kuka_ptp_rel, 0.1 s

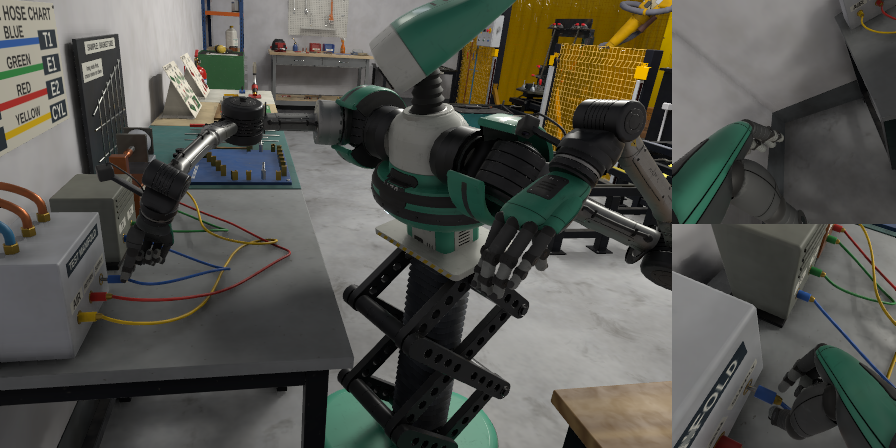R joints 105 23 -101 74 71 -94 172, 650 -148 58, 47 15 -87, -32 -89 -32, 9, tips 15 29 125, 15 64 125, 6 44 75, -10 40 66, -21 39 60. L joints 134 132 -75 143 101 -95 12, 261 402 232, 0 0 -100, -100 0 0, 96, tips 15 12 123, 21 -106 124, 4 -106 125, -13 -107 122, -28 -104 102. Torso joints 182. Base. Camera 775 761 520, -51 -78 -38, -85 53 5

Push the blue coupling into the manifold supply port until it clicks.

R: PTP_REL {A1 -0.08, A2 -0.08, A3 0.00, A4 -0.02, A5 -0.04, A6 0.03, A7 0.09}
R: GRIP(9.5)
